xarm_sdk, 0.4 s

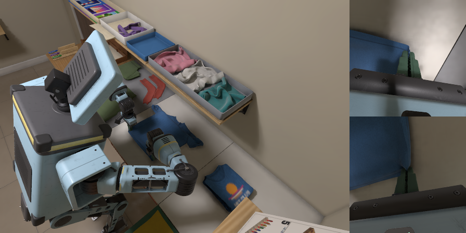R 385 -151 788, -7 3 -100, -7 -100 -3, 3. L 391 117 788, -5 -4 -100, 0 100 -4, 3. Base. Camera 72 -659 1831, 44 49 -75, 77 -64 3
right.set_servo_cartesian([385.2, -151.0, 787.8, -178.4, 4.3, -3.8])
right.set_gripper_position(20)
left.set_servo_cartesian([390.9, 117.0, 788.3, -177.9, -3.0, 179.9])
left.set_gripper_position(23)
base.move(0.0, 0.0, 0.0)

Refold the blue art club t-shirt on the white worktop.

right.set_servo_cartesian([381.4, -151.0, 789.4, -178.4, 4.0, -3.8])
right.set_gripper_position(15)
left.set_servo_cartesian([387.0, 117.0, 790.0, -177.9, -2.7, 179.9])
left.set_gripper_position(9)
base.move(-77.0, 0.0, -0.1)
